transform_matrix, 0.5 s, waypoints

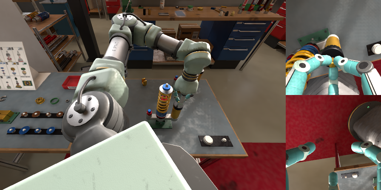R 335 -373 1131, 0 0 -100, -34 94 0, 73, tips 0 -44 146, 39 22 146, -38 22 146. L 394 298 929, 0 0 -100, 95 -32 0, 7, tips 0 9 146, 10 -6 146, -13 -7 146. Base. Head 61 48. Camera 63 69 1371, 32 59 -74, 88 -48 0
right matrix: -0.940 -0.342 -0.001 0.335 -0.342 0.940 0.000 -0.373 0.001 0.001 -1.000 1.131; gripper: 0.073; thumb: 0.000 -0.044 0.146; index: 0.039 0.022 0.146; middle: -0.038 0.022 0.146
left matrix: 0.323 0.946 0.000 0.394 0.946 -0.323 0.003 0.298 0.003 -0.001 -1.000 0.929; gripper: 0.007; thumb: 0.000 0.009 0.146; index: 0.010 -0.006 0.146; middle: -0.013 -0.007 0.146
base: 0.000 0.000 0.000
head: 1.067 0.832

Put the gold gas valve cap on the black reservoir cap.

right matrix: -0.940 -0.342 -0.002 0.335 -0.342 0.940 0.000 -0.374 0.001 0.001 -1.000 1.131; thumb: 0.000 -0.045 0.146
left matrix: 0.324 0.946 -0.001 0.393 0.946 -0.324 0.001 0.299 0.001 -0.002 -1.000 0.918; gripper: 0.000; thumb: -0.001 0.000 0.141; index: -0.007 -0.001 0.136; middle: 0.006 0.001 0.134
